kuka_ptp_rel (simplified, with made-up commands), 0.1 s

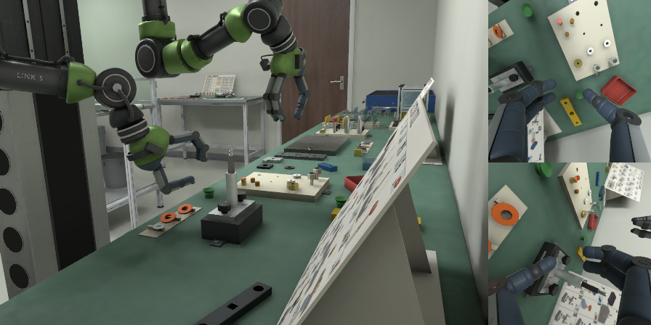R joints -47 -31 111 -4 -60 -2, 305 12 112, 58 63 -51, 28 44 85, 35, tips 0 -27 129, 12 25 130, -12 25 131. L joints -14 -5 116 -39 -96 -115, 443 198 212, 0 0 -100, 50 87 0, 40, tips 0 29 145, 12 -28 146, -12 -28 146. Torso joints 844. Base. Camera 711 -693 313, -39 89 -23, 92 39 -3

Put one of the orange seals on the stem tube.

R: PTP_REL {A1 0.94, A2 0.12, A3 -0.62, A4 -1.04, A5 1.51, A6 -7.71}
L: GRIP(40.5)
